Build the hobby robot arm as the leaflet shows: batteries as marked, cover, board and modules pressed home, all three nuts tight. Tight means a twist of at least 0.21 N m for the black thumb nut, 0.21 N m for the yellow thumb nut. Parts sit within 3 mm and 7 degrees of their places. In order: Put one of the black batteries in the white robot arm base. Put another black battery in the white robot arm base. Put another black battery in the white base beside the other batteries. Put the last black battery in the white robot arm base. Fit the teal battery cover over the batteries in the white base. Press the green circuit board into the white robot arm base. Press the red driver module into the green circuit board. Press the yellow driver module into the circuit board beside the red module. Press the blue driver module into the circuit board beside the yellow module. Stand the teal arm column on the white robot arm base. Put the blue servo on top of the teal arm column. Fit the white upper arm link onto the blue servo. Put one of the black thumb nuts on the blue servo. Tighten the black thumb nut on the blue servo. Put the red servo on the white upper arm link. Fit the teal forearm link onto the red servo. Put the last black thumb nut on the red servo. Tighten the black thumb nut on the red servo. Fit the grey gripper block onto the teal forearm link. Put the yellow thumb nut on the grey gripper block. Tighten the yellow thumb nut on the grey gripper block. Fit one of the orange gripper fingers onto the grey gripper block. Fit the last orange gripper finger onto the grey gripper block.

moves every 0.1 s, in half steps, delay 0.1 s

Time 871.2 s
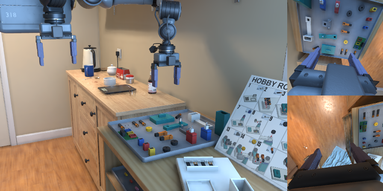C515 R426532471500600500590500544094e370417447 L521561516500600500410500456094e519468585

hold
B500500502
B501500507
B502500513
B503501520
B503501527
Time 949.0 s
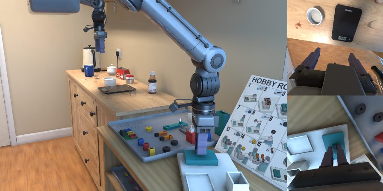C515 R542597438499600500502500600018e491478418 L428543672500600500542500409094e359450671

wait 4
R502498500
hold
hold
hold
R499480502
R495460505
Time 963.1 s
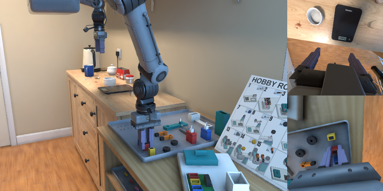C515 R500607465500600500410500457019e488480416 L428543672500600500542500409094e359450671

hold
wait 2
R500480500
R501458498
R508452490500502500500
R514456480500506500500
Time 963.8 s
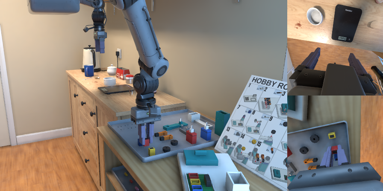C515 R500601465500600500410500457019e488477415 L428543672500600500542500409094e359450671

R523470466500510500500
R531488451500512500500
R543496432500516502500
R554498415500522500500
R560498405500524500500
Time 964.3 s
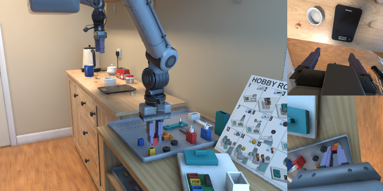C515 R509595451500600500405500469019e485468410 L428543672500600500542500409094e359450671

R559498404500524500500
R563498403500526500500
R561498403500526500500
R556498408500524500500
R550498418500520498500
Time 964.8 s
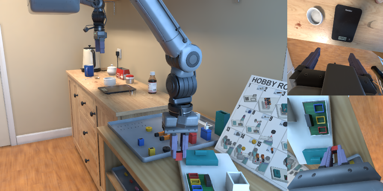C515 R525595424500600501400500492019e484465409 L428543672500600500542500409094e359450671

R539498439500514498500
R526498461500510500500
R512500481
hold
hold
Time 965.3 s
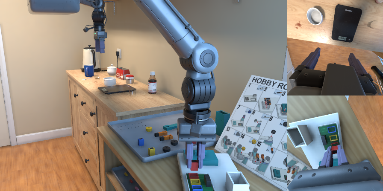C515 R533595412500600501400500503019e485467410 L428543672500600500542500409094e359450671

hold
hold
R500504500
R500510502498500500500
R500512502
R500510502
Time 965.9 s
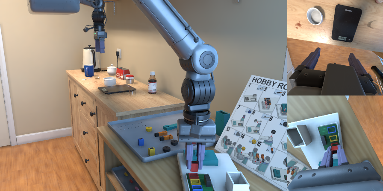C515 R533596412500600501400500503019e485468410 L428543672500600500542500409094e359450671

R500510498
R500512498
R500512500
R500512500
R500512500
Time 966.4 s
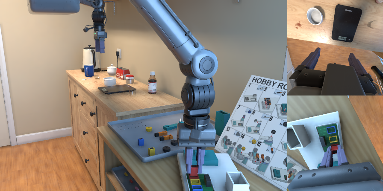C515 R533599412500600500400500503019e486470411 L428543672500600500542500409094e359450671

R500512500
R500516500
R498518500
R498520500
hold
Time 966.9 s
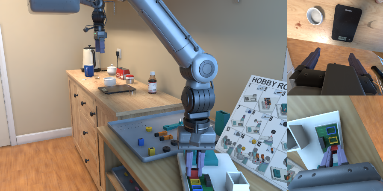C515 R533601412500600500400500502019e486472412 L428543672500600500542500409094e359450671

hold
R498514500
R500510500
R500504500
R500502500
hold
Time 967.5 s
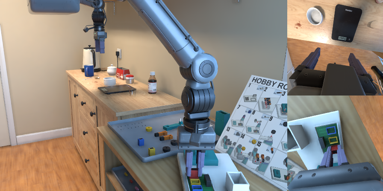C515 R533601412500600500400500502019e486472412 L428543672500600500542500409094e359450671

hold
R500502500500500500510
R500502500500500500508
hold
hold
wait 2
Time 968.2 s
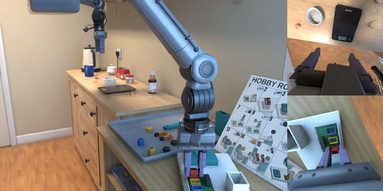C515 R533601412500600500400500502027e486472412 L428543672500600500542500409094e359450671

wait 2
R500482500
R499464502
R491458514500496500500
R479466534500490500507
R464484556500482500500
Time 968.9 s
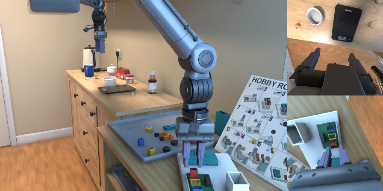C515 R531594415500600500400500500027e485467410 L428543672500600500542500409094e359450671

R452502573500476500500
R444512583500474500500
R442516586500474500500
R442518586500472500500
R442518586500472500500e511518512
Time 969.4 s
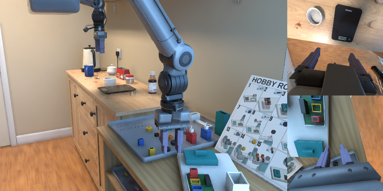C515 R518595436500600500403500477034e483464408 L428543672500600500542500409094e359450671

R447516581500476500500
R457514570500478500500
R465512550500482502500
R477506534500490502500
R490502517500496500500
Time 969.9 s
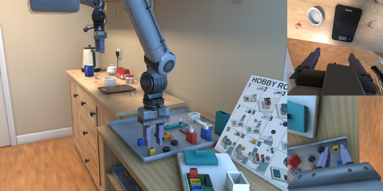C515 R506599454500600500409500458034e486470411 L428543672500600500542500409094e359450672

hold
hold
hold
R500516500500498500500
R500532500502496500500
R499536502
